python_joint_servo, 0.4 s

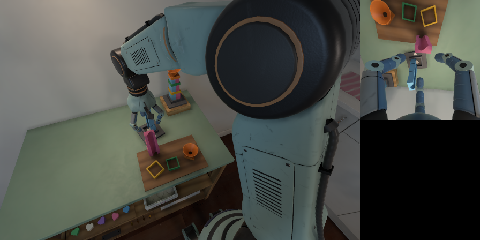R joints -20 14 98 -3 61 -45, 441 159 220, 1 0 -100, 40 92 0, 70, tips 0 -43 147, 38 22 147, -37 22 146. Torso joints 280. Base. Camera 43 180 667, 60 -25 -76, -38 -92 0
arm.servo_j([-0.354, 0.237, 1.704, -0.060, 1.071, -0.777])
arm.gripper.move(0.070)
arm.move_thumb(0.000, -0.043, 0.147)
arm.move_index(0.038, 0.022, 0.147)
arm.move_middle(-0.037, 0.022, 0.146)
torso.move(0.280)
base.move(0.000, 0.000, 0.000)

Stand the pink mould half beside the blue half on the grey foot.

arm.servo_j([-0.373, 0.222, 1.763, -0.058, 1.032, -0.700])
arm.move_middle(-0.038, 0.022, 0.146)
